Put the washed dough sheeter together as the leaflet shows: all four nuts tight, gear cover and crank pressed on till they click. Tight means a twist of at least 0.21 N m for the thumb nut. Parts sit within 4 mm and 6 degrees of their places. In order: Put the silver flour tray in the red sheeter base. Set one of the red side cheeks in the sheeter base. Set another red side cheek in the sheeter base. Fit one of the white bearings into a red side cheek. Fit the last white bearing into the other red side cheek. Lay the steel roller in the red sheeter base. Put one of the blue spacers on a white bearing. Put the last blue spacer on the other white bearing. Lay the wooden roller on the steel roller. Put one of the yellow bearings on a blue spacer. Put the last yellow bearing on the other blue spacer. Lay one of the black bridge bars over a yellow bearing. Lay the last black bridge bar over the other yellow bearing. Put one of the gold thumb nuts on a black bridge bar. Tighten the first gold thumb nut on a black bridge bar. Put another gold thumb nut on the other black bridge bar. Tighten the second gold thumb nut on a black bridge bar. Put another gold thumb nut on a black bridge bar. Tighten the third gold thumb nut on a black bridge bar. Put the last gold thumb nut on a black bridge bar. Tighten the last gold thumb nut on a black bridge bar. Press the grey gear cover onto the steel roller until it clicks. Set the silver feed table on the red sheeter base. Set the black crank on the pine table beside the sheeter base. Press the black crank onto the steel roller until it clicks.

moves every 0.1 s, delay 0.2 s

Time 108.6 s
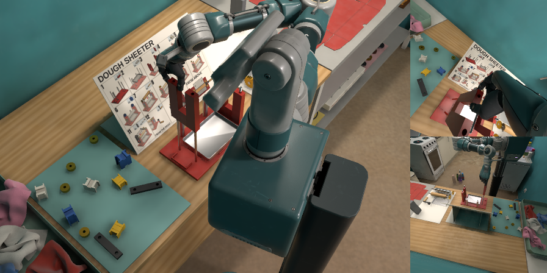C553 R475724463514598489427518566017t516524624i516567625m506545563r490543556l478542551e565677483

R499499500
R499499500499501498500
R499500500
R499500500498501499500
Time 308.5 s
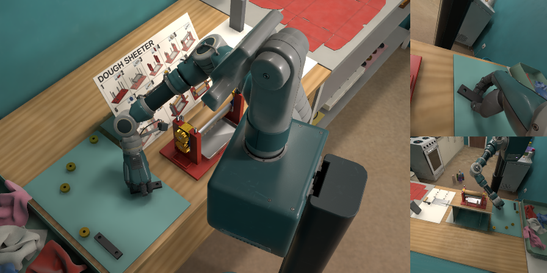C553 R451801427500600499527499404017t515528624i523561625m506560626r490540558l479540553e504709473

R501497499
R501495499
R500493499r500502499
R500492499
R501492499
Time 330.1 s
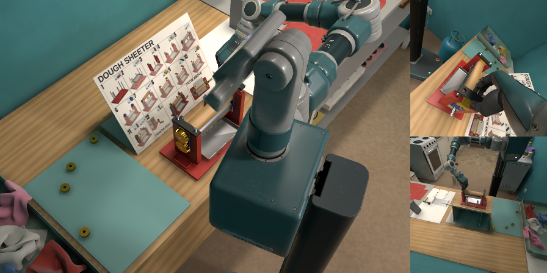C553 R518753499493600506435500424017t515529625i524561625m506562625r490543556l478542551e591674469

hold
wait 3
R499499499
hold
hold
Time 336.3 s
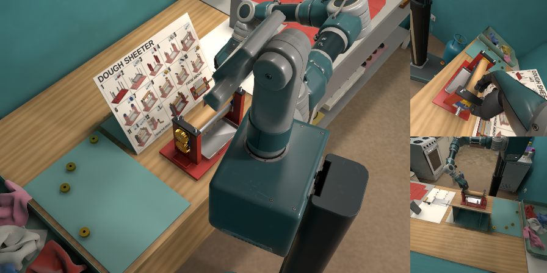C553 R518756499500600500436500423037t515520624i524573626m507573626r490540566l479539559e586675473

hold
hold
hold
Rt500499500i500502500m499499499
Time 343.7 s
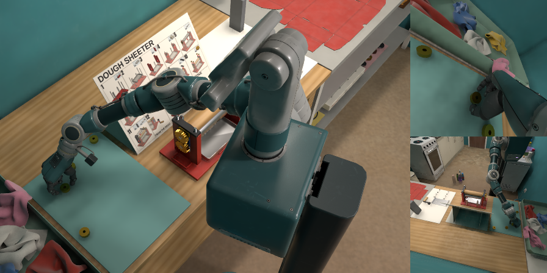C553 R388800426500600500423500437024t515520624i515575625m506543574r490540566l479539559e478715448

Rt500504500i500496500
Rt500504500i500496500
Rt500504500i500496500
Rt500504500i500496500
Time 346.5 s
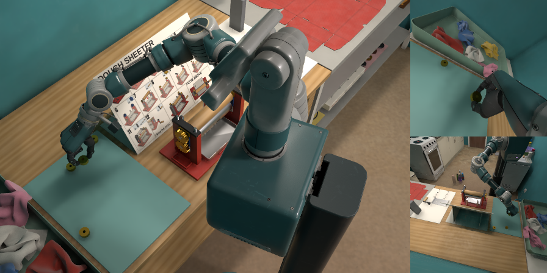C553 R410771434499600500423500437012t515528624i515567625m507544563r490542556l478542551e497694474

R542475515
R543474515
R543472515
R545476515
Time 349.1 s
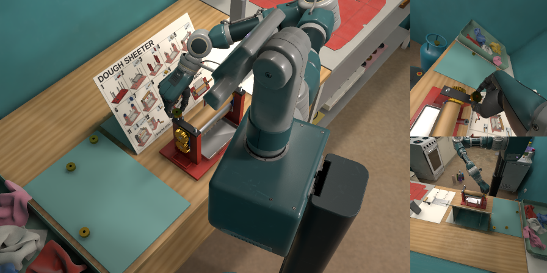C553 R476753463501600500423501437012t515529624i515567625m507544563r490542556l478542551e569678481

hold
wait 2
R501500498
hold
hold
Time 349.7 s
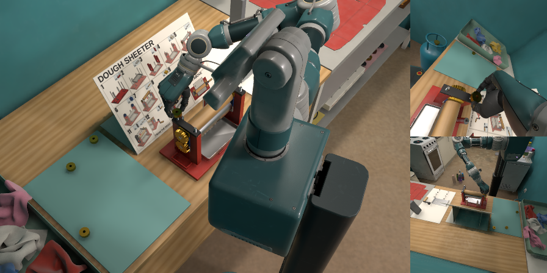C553 R476754464501600500423501437012t515529624i515567625m507544563r490542556l478542551e569678481

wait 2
R501499498
R501500498500500501500
R501501498
R501502498
R500502498t500512497i503485496m500501500r500501500
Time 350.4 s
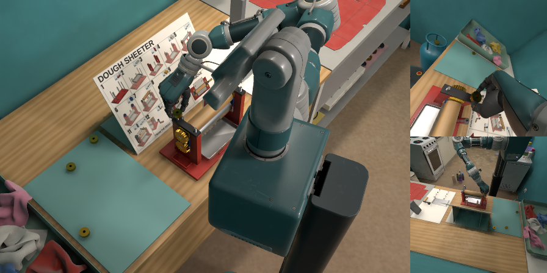C553 R477754464500600500423500437012t515529624i515567625m507544563r490542556l478542551e569678481

R500502498
R500501499
R501502499
R501502499
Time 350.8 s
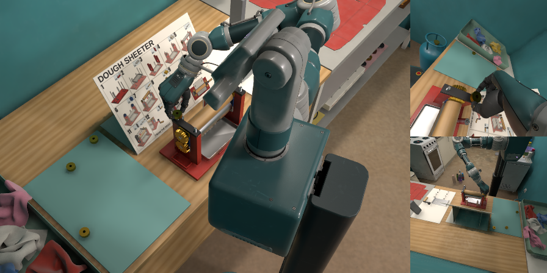C553 R476755464500600500423500437013t515528624i516566625m506545563r490543556l478542551e569678481

R501503499
R500502499
R500502499
R500502499
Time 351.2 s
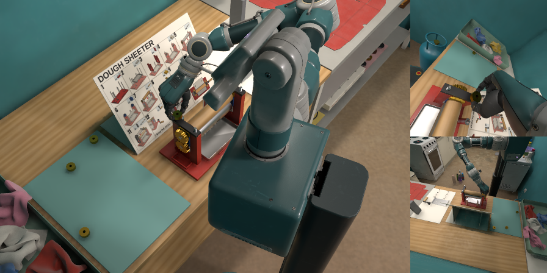C553 R477756464500600500423500437013t514528624i516566625m506545563r490543556l478542551e569678482

R500503498
R500503499
R500499499
hold
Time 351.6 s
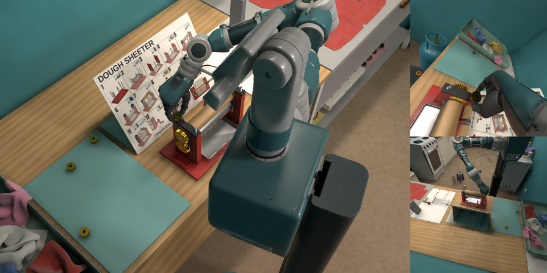C553 R476758464500600500423500437013t514528624i516566625m506545563r490543556l478542551e568678482

Rt502513497i501486496
hold
hold
hold
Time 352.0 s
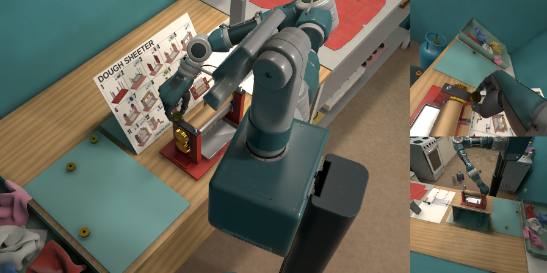C553 R476757464500600500423500437013t515528624i516566625m506545563r490543556l478542551e568678482

Rt501510498i501490498
Rt500503499i500497499m500500501r500500501l500500501
Rt500495500i500504500m500500502r500499502l500499502
Rt497496500i502504500m500500503r500499503
Rt492498500i508502500l501499502
Rt486503500i513497500m500500502r500500502
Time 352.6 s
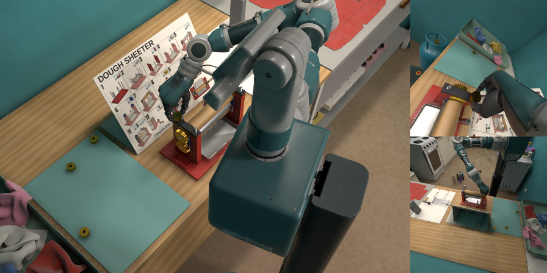C553 R476757464500600500423500437015t515527624i516568625m506545564r490542557l478542552e568678482

Rt485507500i514493500m500500502l501500501
Rt491509500i509492500r500500501l500500501
Rt499509500i501491499m500500502r500500501l500500501
Rt506510499i495490498l500500501
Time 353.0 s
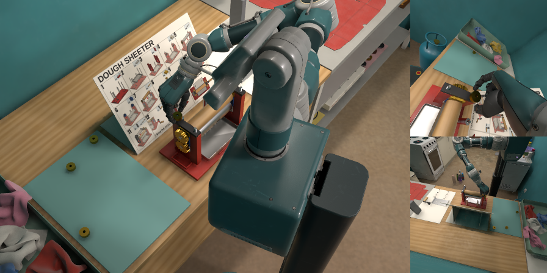C553 R476757464500600500423500437016t504526624i527568625m506545566r490542560l479541554e568678482

Rt509510499i494490497r500500501
Rt508505500i494493498
Rt509504500l500500501
Rt509504499i494494497
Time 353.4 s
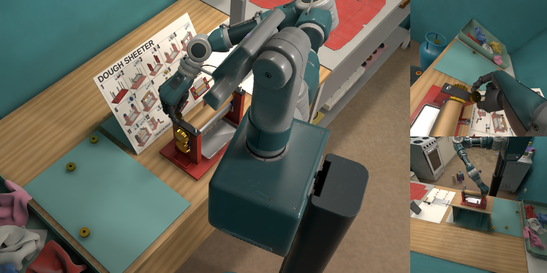C553 R476757464500600500423500437002t500536624i531560625m506545568r490542561l478541555e568678482

Rt510504498i493494497
Rt511505498i493493497m500500501r500500501
Rt511506498i492493497
Rt511508498i493492497
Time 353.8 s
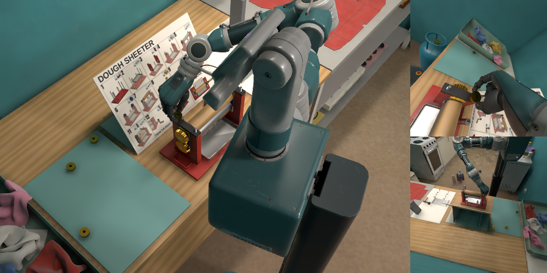C553 R476757464500600500423500437007t504532624i527563625m506545569r490542562l478541556e568678482

Rt510509497i494491497
Rt508510497
Rt503499500i498501500
R501499498t502496500i499504500
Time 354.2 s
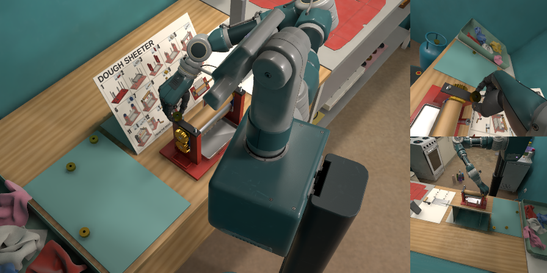C553 R476757464500600500423500437012t513528625i517566625m506545569r490542562l478541556e568678482

Rt500496500i500504500
Rt495497500i505502500
Rt487501500i512499500
Rt484506500i516494500
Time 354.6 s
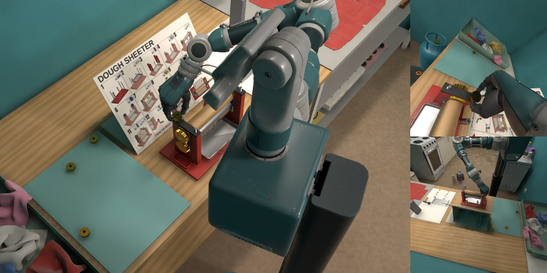C553 R476757464500600500423500437017t516525625i515569625m507545570r490542562l478541556e568678482

Rt486509500i513492500
Rt495509499i505492499
Rt503510499i497491498
Rt508511499i493490498
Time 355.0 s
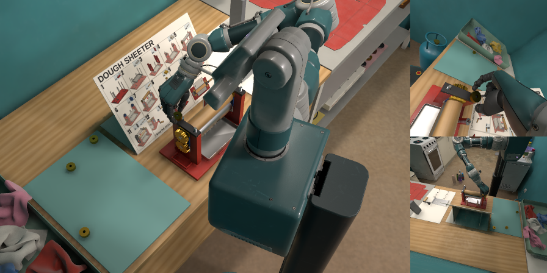C553 R476757464500600500423500437012t499528625i532565625m506545570r490542562l478541556e568678482

Rt509506500
Rt509505500i495493498
Rt509504499i495493497
Rt510504499i494494497
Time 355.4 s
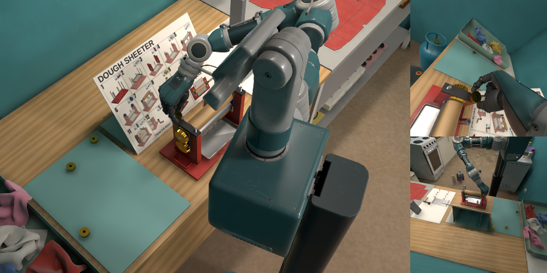C553 R476757464500600500423500437003t501535624i530560625m506545569r490542562l478541556e568678482

Rt511505498i493494497
Rt512506498i492493497
Rt512507498i492492497
Rt511509497i493491497
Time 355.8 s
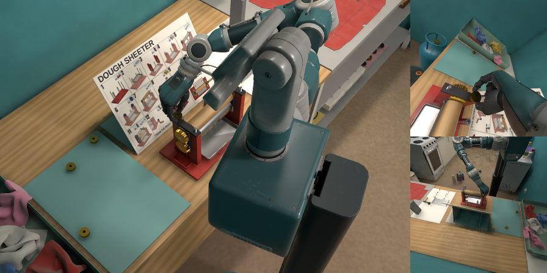C553 R476757464500600500423500437008t504531624i526563625m506545570r490542562l478541556e568678482

Rt510510497
Rt505500500i497500500
Rt503497500i498503500
Rt502496500i499504500
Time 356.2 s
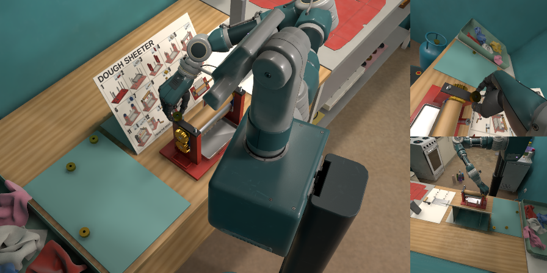C553 R476758464500600500423500437013t514528624i516566625m506545569r490542562l478541556e568678482

Rt498497500i503503500
Rt491500500i510500500
Rt484505500i515495500
Rt484508500i514492500
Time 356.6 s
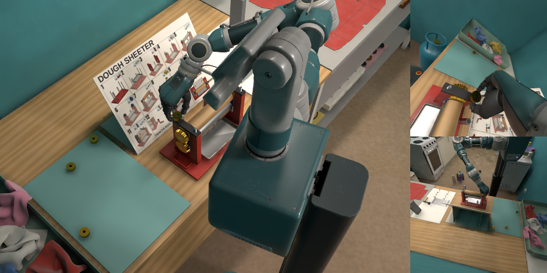C553 R477757464500600500423500437019t516524625i515570625m507545570r490542562l478541556e568678482

Rt491509499i508492499
Rt500510499i500491499
Rt507510499i495490498
Rt508509499i493489497
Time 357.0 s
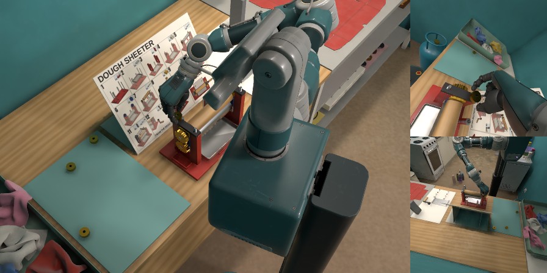C553 R476757464500600500423500437011t499529625i531564626m506545570r490542562l478541556e568678482

Rt509505500i494492498
Rt509504500
Rt510504499i493493497
Rt511505499i493493497
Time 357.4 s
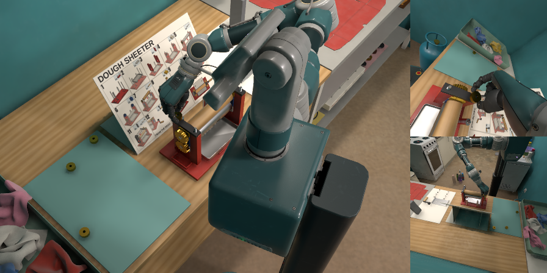C553 R476757464500600500423500437003t500535624i531561625m506545570r490542562l478541556e568678482

Rt512505498i492493496
Rt511507498i492492497
Rt511508497i493491497
Rt510509497i495490497
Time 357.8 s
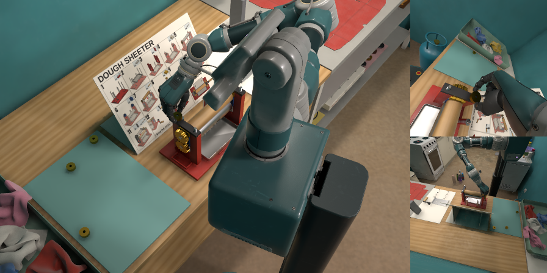C553 R476757464500600500423500437009t507531625i525565626m506545570r490542562l478541556e568678482

hold
Rt503498500i498501500
Rt501495500i499504500
Rt499495500i500504500
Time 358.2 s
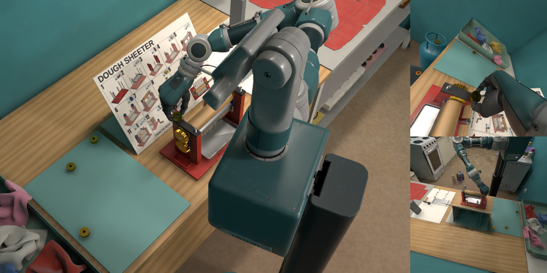C553 R476758464500600500423500437012t516529624i516566625m506545570r490542562l478541556e568678482

Rt493498500i506502500
Rt486502500i513497500
Rt483507500i516493500
R500500498t488509500i511491500
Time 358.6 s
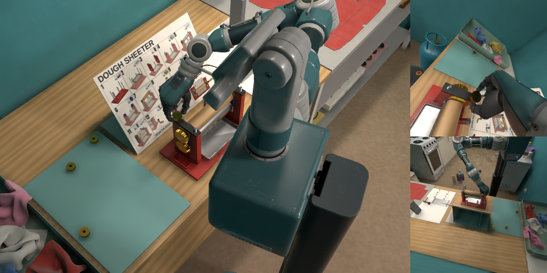C553 R477757464500600500423500437019t514524624i517570625m506545570r490542562l478541556e568678482

Rt497509500i503492499
Rt505510499i496490498
Rt509510499i494490497
Rt509505500i495493498
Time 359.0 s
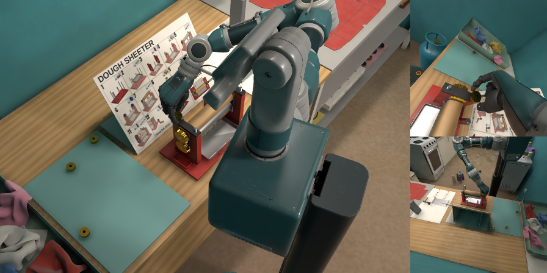C553 R476758464500600500423500437008t498531625i532563626m506545570r490542562l478541556e568678482

Ri495493498
Rt509504499i494494498
Rt510505498i493494497
Rt511505498i493494497
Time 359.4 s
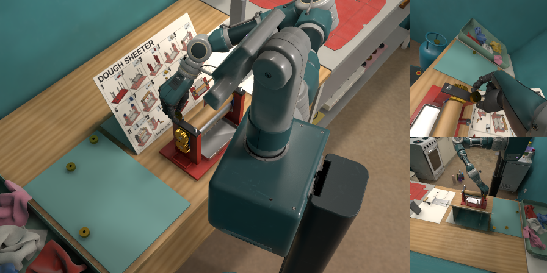C553 R476758464500600500423500437003t502535625i530560625m506545570r490542562l478541556e568678482

Rt512506498i493493497
Rt511507498i493492497
Rt511509497i494491497
Ri496491497
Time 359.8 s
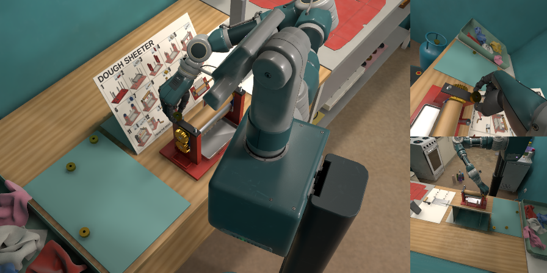C553 R476758464500600500423500437010t508530624i523564625m506545570r490542562l478541556e568678482

Rt504500500i497501500
Rt502497500i498504500
Rt501496500i499504500
Rt497497500i504503500
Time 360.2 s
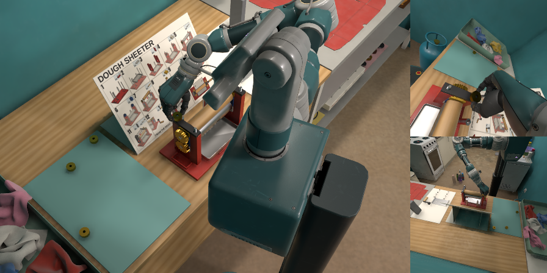C553 R476758464500600500423500437014t515527624i515566625m506545570r490542562l478541556e568678482

Rt489500500i511499500
Rt484505500i516495500
Rt485508500i514492500
Rt493509499i506492499
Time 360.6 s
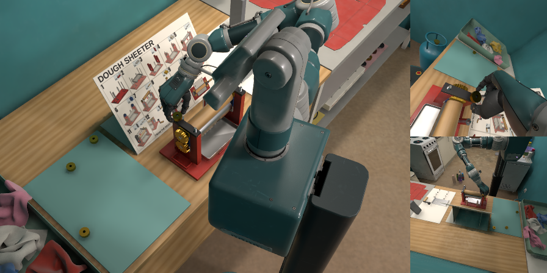C553 R476758464500600500423500437019t512524625i520570625m506545570r490542562l478541556e568678482

Rt502510499i498491498
Rt508511499i494490498
Rt509506500i494492498
hold
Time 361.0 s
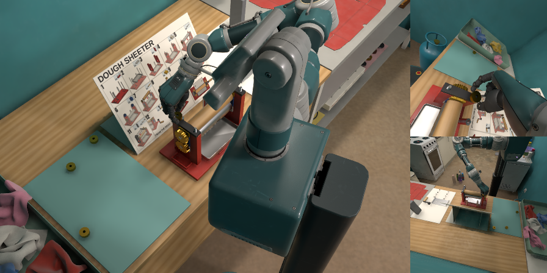C553 R476758464500600500423500437004t499534624i532561625m506545570r490542562l478541556e568678482

Rt509505500i495493498
Rt510505499i494494498
Rt511505498i493494497
Rt512506498i492494497
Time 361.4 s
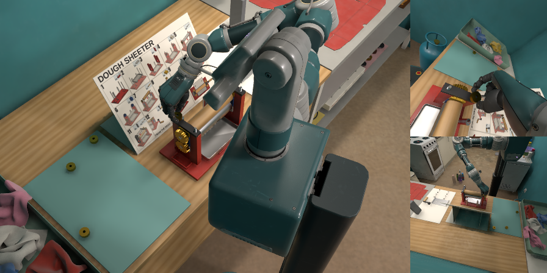C553 R476758464500600500423500437004t501534625i529561625m506545570r490542562l478541556e568678482

Rt512507498i492493497
Rt512509497i493491497
Rt511510497
Rt506500500i497500500
